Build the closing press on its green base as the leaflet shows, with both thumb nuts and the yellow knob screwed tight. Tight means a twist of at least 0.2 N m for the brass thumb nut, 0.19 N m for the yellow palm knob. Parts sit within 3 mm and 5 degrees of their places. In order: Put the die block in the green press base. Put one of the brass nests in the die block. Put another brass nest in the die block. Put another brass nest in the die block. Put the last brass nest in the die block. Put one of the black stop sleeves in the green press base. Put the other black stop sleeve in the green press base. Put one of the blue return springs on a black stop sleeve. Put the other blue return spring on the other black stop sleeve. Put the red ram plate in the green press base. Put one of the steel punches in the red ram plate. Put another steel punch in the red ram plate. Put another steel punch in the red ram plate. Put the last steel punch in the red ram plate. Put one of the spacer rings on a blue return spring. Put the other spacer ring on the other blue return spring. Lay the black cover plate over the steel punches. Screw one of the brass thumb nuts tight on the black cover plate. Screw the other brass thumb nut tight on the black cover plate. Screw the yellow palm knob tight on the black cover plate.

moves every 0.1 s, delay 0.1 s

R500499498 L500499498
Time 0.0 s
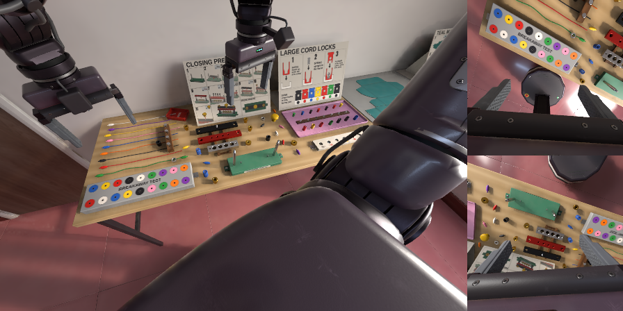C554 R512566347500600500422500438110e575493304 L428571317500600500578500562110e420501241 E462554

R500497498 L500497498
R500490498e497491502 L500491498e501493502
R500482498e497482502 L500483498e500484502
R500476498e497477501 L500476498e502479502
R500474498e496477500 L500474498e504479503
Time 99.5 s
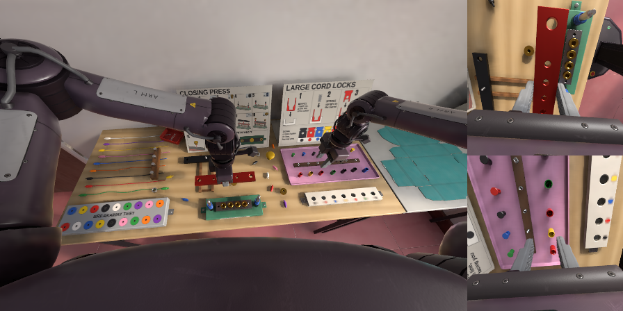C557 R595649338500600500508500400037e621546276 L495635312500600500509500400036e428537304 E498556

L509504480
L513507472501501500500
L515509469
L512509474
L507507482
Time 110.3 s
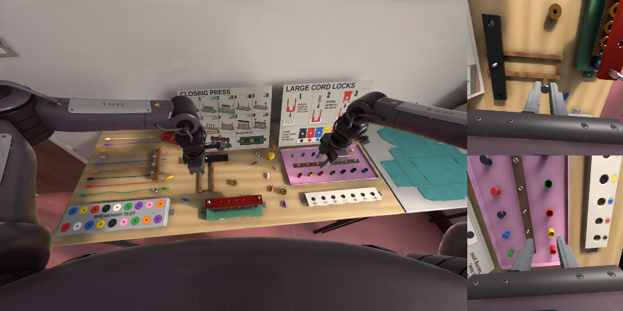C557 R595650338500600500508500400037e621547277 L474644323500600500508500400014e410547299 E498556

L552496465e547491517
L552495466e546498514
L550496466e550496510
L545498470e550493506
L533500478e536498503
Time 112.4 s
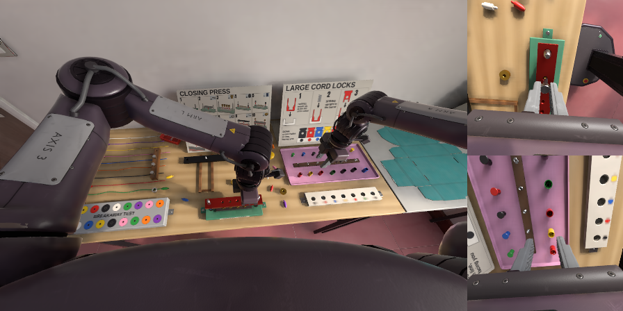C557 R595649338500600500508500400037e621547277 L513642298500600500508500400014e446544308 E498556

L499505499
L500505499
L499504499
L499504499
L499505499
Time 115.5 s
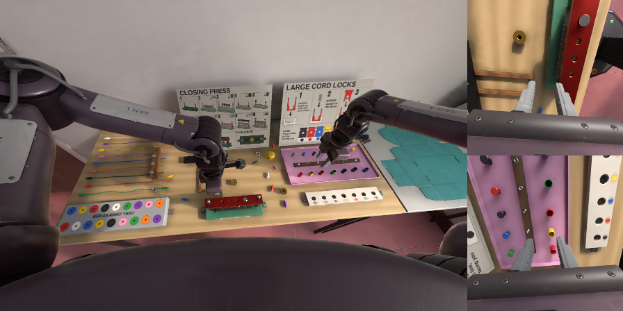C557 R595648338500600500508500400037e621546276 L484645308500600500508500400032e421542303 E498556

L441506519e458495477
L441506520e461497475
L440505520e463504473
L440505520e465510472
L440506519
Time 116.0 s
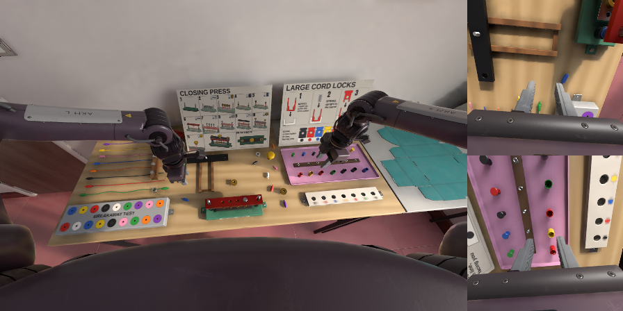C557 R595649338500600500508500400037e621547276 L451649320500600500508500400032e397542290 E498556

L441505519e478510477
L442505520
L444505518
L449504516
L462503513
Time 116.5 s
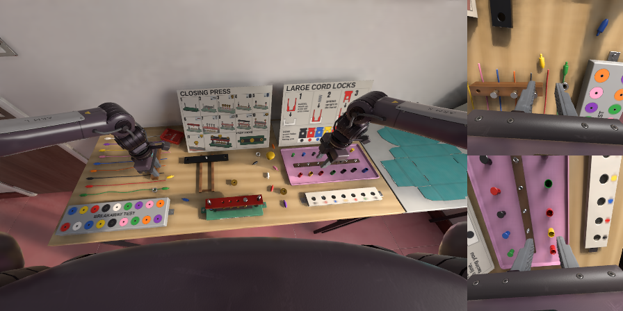C557 R596649338500600500508500400037e622547277 L420653330500600500508500400032e385546277 E498556

L476501508
L488500503
hold
hold
hold
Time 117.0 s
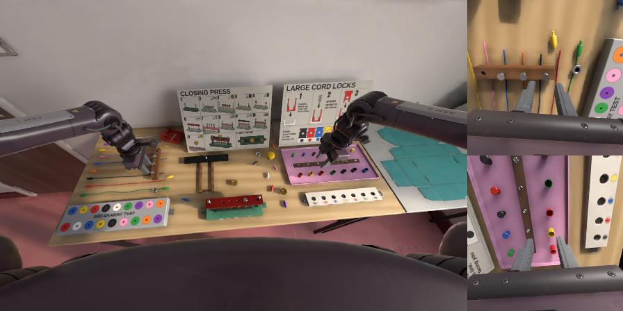C557 R596649338500600500508500400037e622547277 L411654334500600500508500400032e384547275 E498556

hold
hold
L501499500
hold
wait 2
L500512498
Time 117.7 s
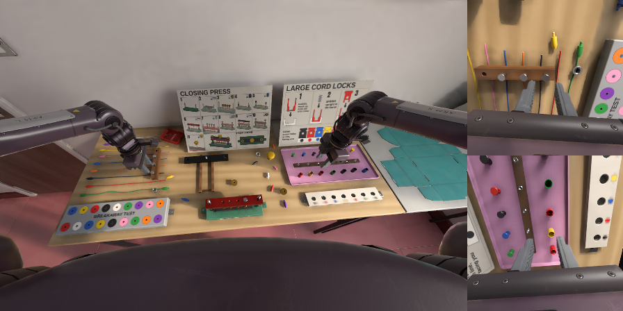C557 R596649338500600500508500400037e622547277 L411653334500600500508500400032e384547275 E498556

L500523498
L500525498
L500521499
L500512499
hold
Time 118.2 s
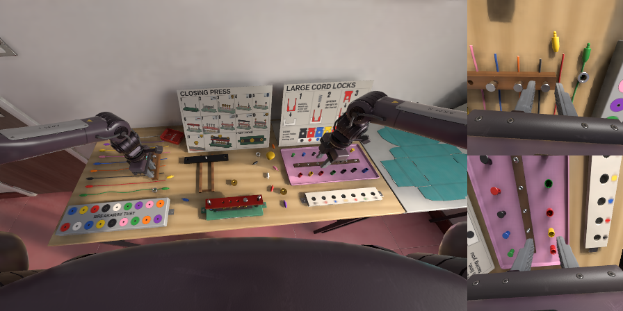C557 R596649338500600500508500400037e622547276 L411664334500600500508500400032e386551278 E498556

hold
L500499498500500500469
hold
hold
hold
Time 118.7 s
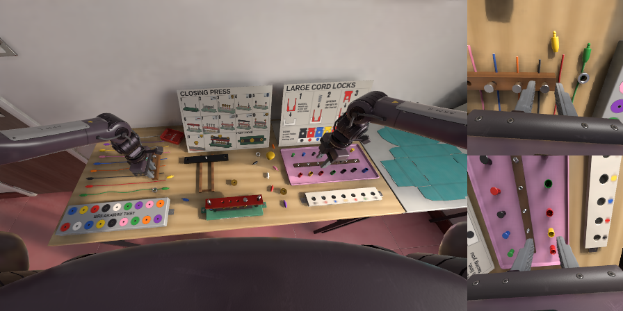C557 R596649338500600500508500400037e622547277 L411665334500600500508500400032e386552278 E498556

hold
hold
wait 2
Re498501503 L500488499e500493500
L500475499e496488496
L502466498e495486493
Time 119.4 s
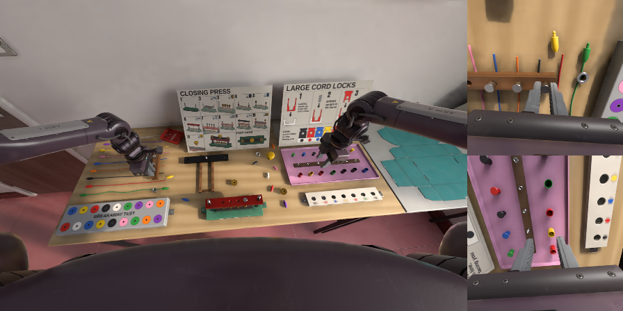C557 R596649338500600500508500400037e622546276 L411663333500600500508500400014e386550277 E498556

L507464496e496486494
L519473490e499490498
L533484484500500500500e502494502
L544491479e505498507
L551492476e508498512
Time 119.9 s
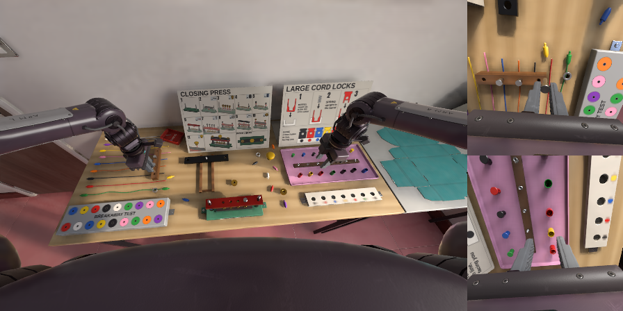C557 R596649338500600500508500400037e622546277 L419648330500600500509500400014e384545274 E498556

L554492475e512498517
L553493474e517499521
L553493474e520499524
L553493476e523499526
L553494475e530499529
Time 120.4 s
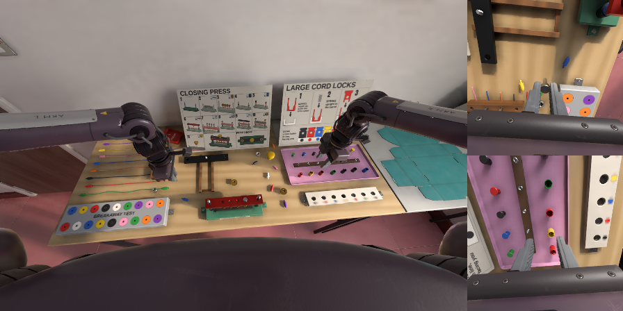C557 R596649338500600500508500400037e621546277 L448644317500600500509500400014e390544283 E498556

L553493474e533500529
L553493474e538501529
L552495475e543502528
L548497477e543505524
L544500478e544499520
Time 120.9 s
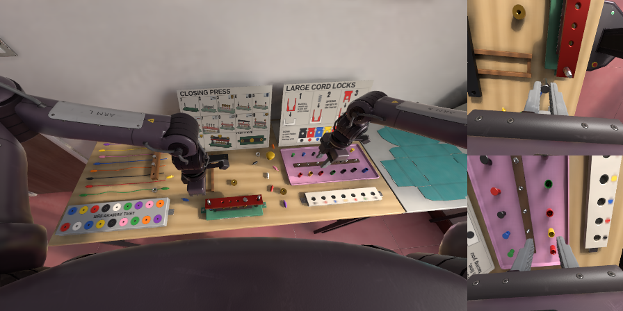C557 R595649338500600500508500400037e621546277 L477641303499600500508500400014e410544299 E498556

L532502483e537494514
L520503489e524495508
L509503494e512500503
Le502501501
hold
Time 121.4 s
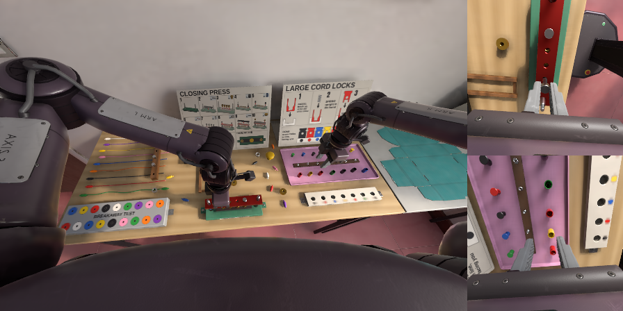C557 R595649338500600500508500400037e621546277 L493642296500600500509500400014e426542305 E498556

hold
hold
hold
hold
L498499499
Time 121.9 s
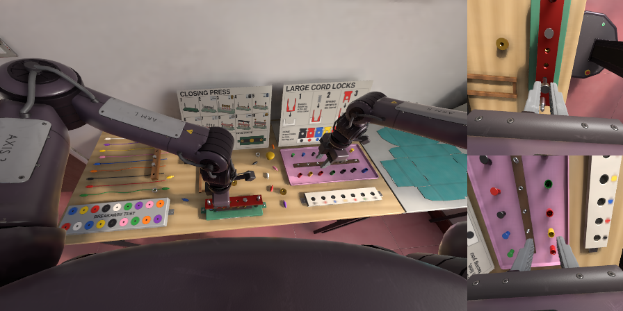C557 R595650338500600500508500400037e621547277 L493642296500600500508500400014e426543305 E498556

hold
hold
hold
hold
L499501499
L498502499
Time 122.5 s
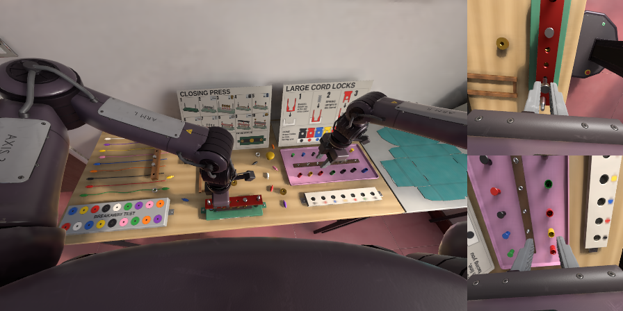C557 R595650338500600500508500400037e621547277 L492642296500600500508500400014e426543305 E498556

L498503499
L499504499
L499505499
L499505499
L499505499
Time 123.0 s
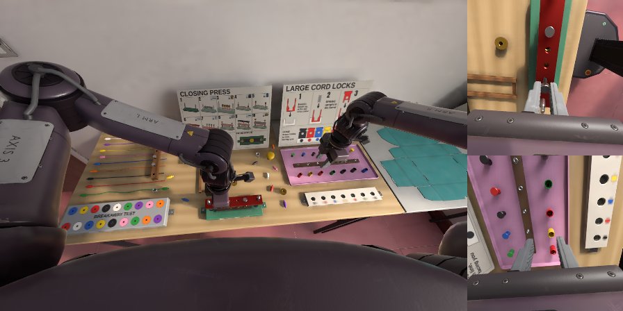C557 R595650338500600500508500400037e621547277 L492645296500600500508500400014e426545305 E498556

L499505499
L499505499
L499504499
L500504499
L500505499
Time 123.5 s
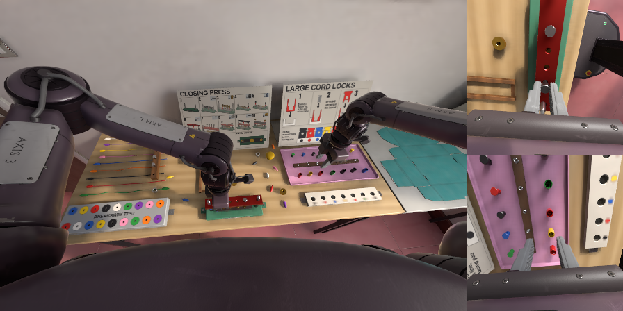C557 R595650338500600500508500400037e621547277 L492648296500600500508500400014e427546306 E498556

L499505499
L499504499
L499504499
L499505499
L499504499
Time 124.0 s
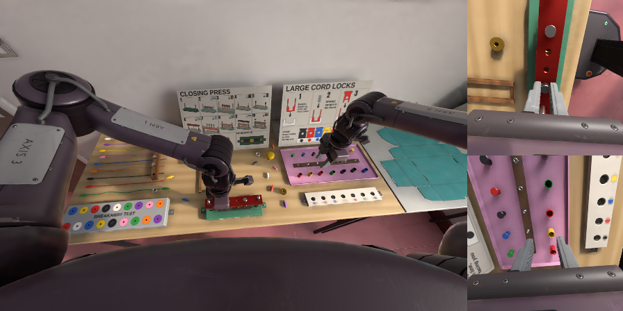C557 R595650338500600500508500400037e621547277 L492650296500600500508500400014e427548306 E498556

L499502499500500500514
hold
hold
hold
hold
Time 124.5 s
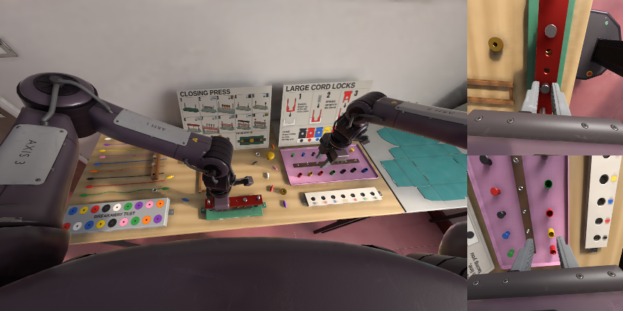C557 R595650338500600500508500400037e621547277 L492652296500600500508500400026e427549306 E498556

hold
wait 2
L498488500
L494477502
L484475510e480480493
L472480518500500500504e469481488
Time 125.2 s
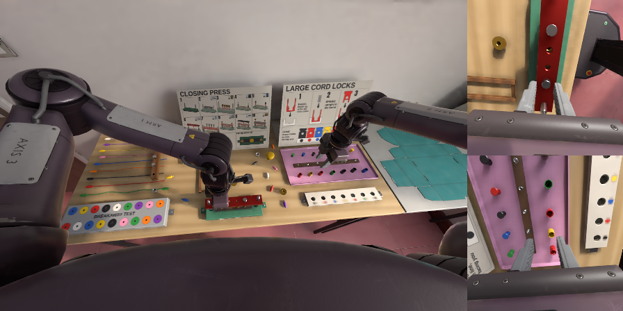C557 R595650338500600500508500400037e621546277 L491647297500600500508500400028e425546305 E498556

L460489526e461488483
L453498531e461494481
L451505533e465498481
L450508533500500500500e470501481
L451509532e474502482
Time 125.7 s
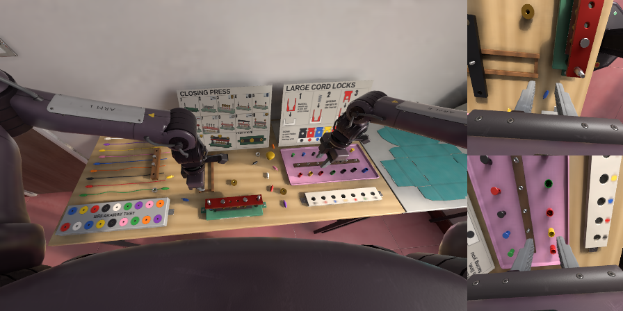C557 R595649338500600500508500400037e621546277 L470642312500600500508500400032e406540296 E498556

L451508533e479501484
L451508533
L450508533
L451508532
L451509533
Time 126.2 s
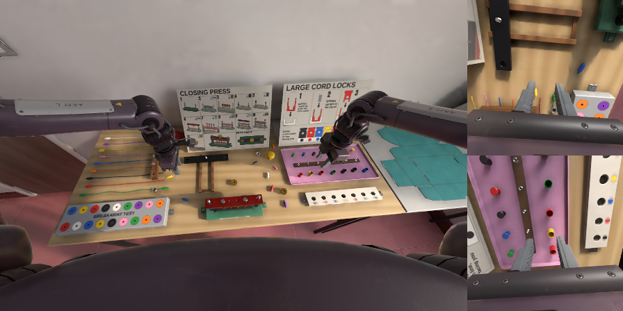C557 R596649338500600500508500400037e621546277 L444647330500600500508500400032e395541287 E498556

L451508533e498512500
L451508532e501511503
L454508530e507510508
L460506528e509513510
L470504520e509512509
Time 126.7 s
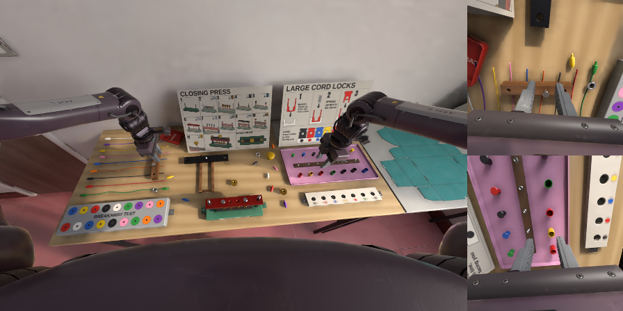C557 R596650338500600500508500400037e622546277 L417652348500600499508499400032e394546287 E498556

L480503512
L490501506
hold
hold
hold
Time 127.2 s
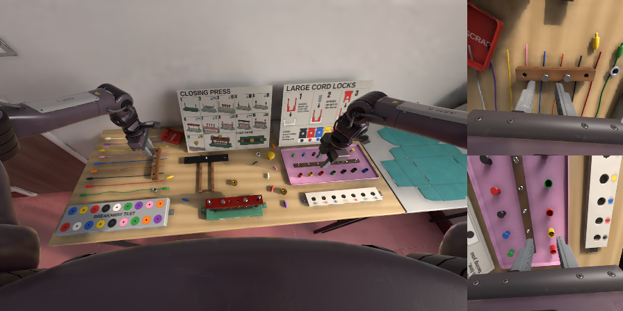C557 R596649338500600500508500400037e622546276 L408654355500600500508500400032e397549289 E498556

hold
L500511499
L499523499
L499525499
L500520499
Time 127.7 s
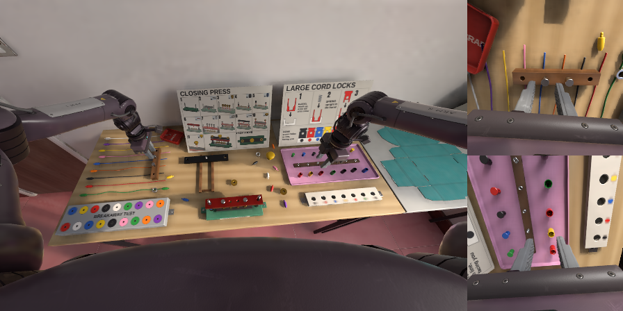C557 R596649338500600500508500400037e622546276 L407660355500600500509500400032e398552290 E498556

L500512499
hold
hold
L500498499501500500469
hold
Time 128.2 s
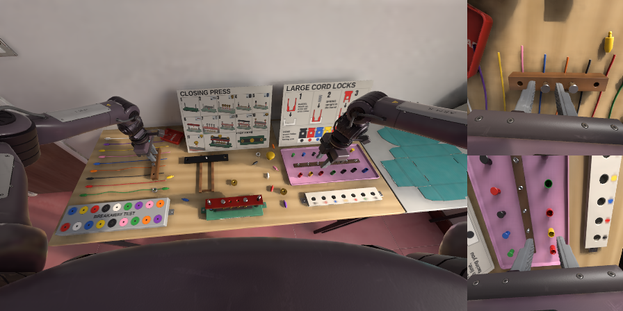C557 R596649338500600500508500400037e622546276 L407665355500600500508500400032e399555292 E498556

hold
hold
hold
hold
hold
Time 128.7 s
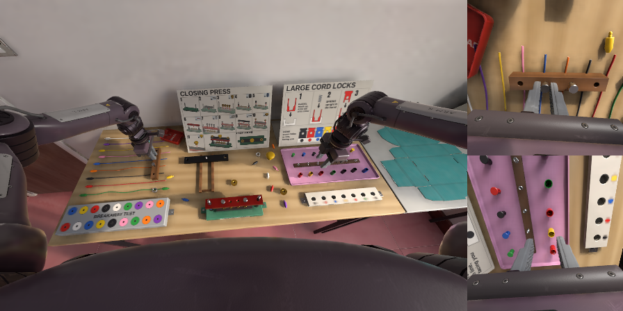C557 R596649338500600500508500400037e622546276 L407665355500600500508500400014e399555291 E498556

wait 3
L500486498
L500473498
L503465496
L509465493
L524474485499500500500
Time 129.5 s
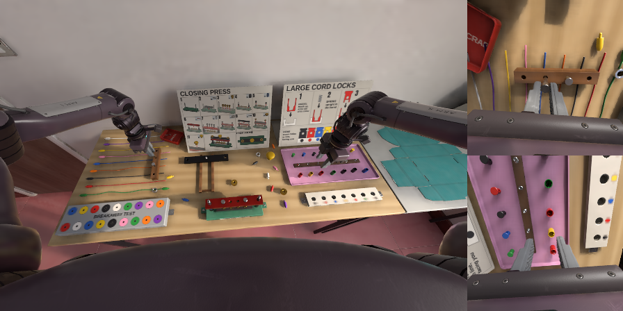C557 R596649338500600500508500400037e622546276 L408655355500600501508501400014e396550289 E498556

L539486476e496491496
L548493470e500494499
L553494468e500497500
L555495466e505500505
L555495467e509500509
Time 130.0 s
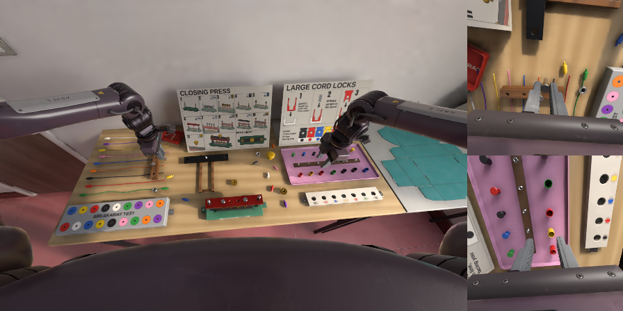C557 R596649338500600500508500400037e622546276 L429646343500600500508500400014e393545286 E498556

L555495467e514501513
L554495467e517501515
L554495467e522501518
L554495466
L554495467
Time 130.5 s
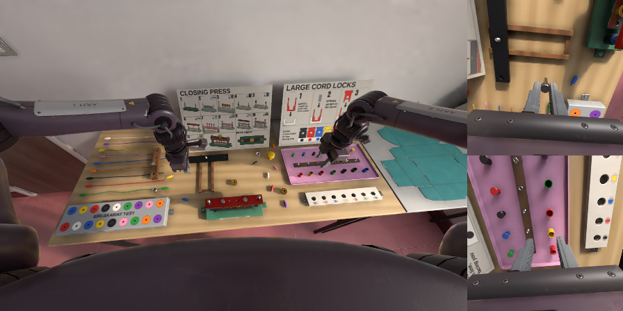C557 R596649338500600500508500400037e621546276 L459644325500600500508500400014e400545292 E498556

L554495467
L555495467e546494523
L554495467e551489520
L551496468e549496516
L546498470e544504512
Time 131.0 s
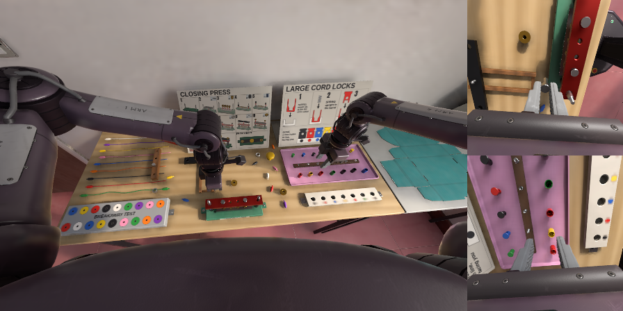C557 R595649338500600500508500400037e621546277 L490642307500600500508500400014e422544304 E498556

L535499478e539497507
L522503485e529494503
L510501493e514495501
hold
L498500499
